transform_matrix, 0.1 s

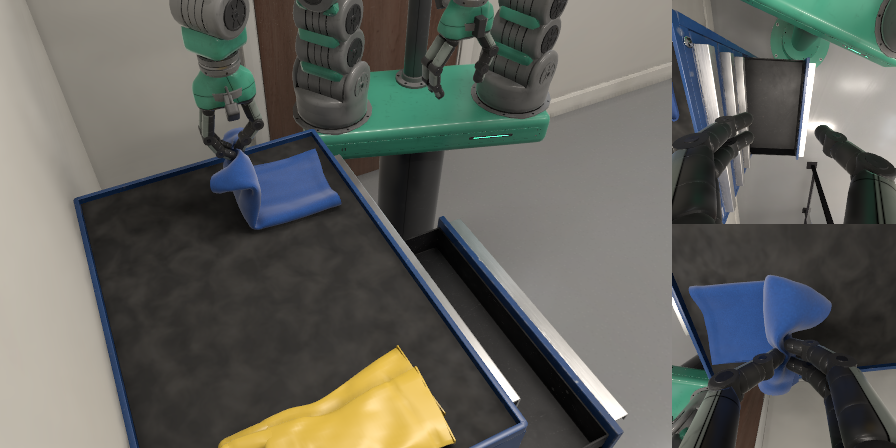R 433 -413 1077, 0 0 -100, 24 -97 0, 0, tips 0 -8 144, 12 8 146, -12 8 146. L 345 -24 1110, 0 0 -100, -31 95 0, 68, tips 0 43 146, 12 -42 147, -12 -42 147. Camera 1219 -329 1689, -69 7 -72, 12 99 -2
right matrix: 0.971 0.238 -0.005 0.433 0.238 -0.971 0.000 -0.413 -0.005 -0.001 -1.000 1.077; gripper: 0.000; thumb: 0.000 -0.008 0.144; index: 0.012 0.008 0.146; middle: -0.012 0.008 0.146
left matrix: -0.951 -0.309 -0.001 0.345 -0.309 0.951 -0.001 -0.024 0.002 0.000 -1.000 1.110; gripper: 0.068; thumb: 0.000 0.043 0.146; index: 0.012 -0.042 0.147; middle: -0.012 -0.042 0.147

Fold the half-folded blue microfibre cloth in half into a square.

right matrix: 0.971 0.237 -0.005 0.430 0.237 -0.971 0.000 -0.406 -0.005 -0.001 -1.000 1.071; thumb: 0.000 0.017 0.128; index: 0.012 -0.013 0.135; middle: -0.012 -0.013 0.135
